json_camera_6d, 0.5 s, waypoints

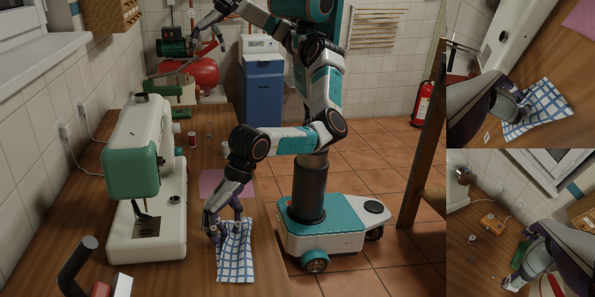R -58 -361 1232, 3 88 46, -100 7 -6, 93, tips 15 -10 122, 21 103 119, 4 105 123, -13 105 119, -28 101 98. L 14 196 803, 30 93 19, 95 -30 -4, 22, tips 21 -33 122, 21 -60 122, 4 -80 123, -12 -81 120, -28 -82 106. Camera 574, -3 -89 -46
{"right": {"position": [-0.058, -0.361, 1.232], "rotation": [0.088, 0.461, -0.883, -0.996, 0.066, -0.065], "gripper": 0.093, "thumb": [0.015, -0.010, 0.122], "index": [0.021, 0.103, 0.119], "middle": [0.004, 0.105, 0.123], "ring": [-0.013, 0.105, 0.119], "little": [-0.028, 0.101, 0.098]}, "left": {"position": [0.014, 0.196, 0.803], "rotation": [-0.021, -0.198, 0.980, 0.954, -0.297, -0.040], "gripper": 0.022, "thumb": [0.021, -0.033, 0.122], "index": [0.021, -0.060, 0.122], "middle": [0.004, -0.080, 0.123], "ring": [-0.012, -0.081, 0.120], "little": [-0.028, -0.082, 0.106]}}

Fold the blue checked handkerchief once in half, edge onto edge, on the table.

{"right": {"position": [-0.058, -0.361, 1.232], "rotation": [0.088, 0.461, -0.883, -0.996, 0.065, -0.065], "gripper": 0.093, "thumb": [0.015, -0.010, 0.122], "index": [0.021, 0.103, 0.119], "middle": [0.004, 0.105, 0.123], "ring": [-0.013, 0.105, 0.119], "little": [-0.028, 0.101, 0.098]}, "left": {"position": [0.018, 0.188, 0.821], "rotation": [-0.042, -0.183, 0.982, 0.930, -0.366, -0.029], "gripper": 0.022, "thumb": [0.020, -0.033, 0.122], "index": [0.021, -0.060, 0.123], "middle": [0.004, -0.080, 0.122], "ring": [-0.012, -0.081, 0.120], "little": [-0.028, -0.082, 0.107]}}
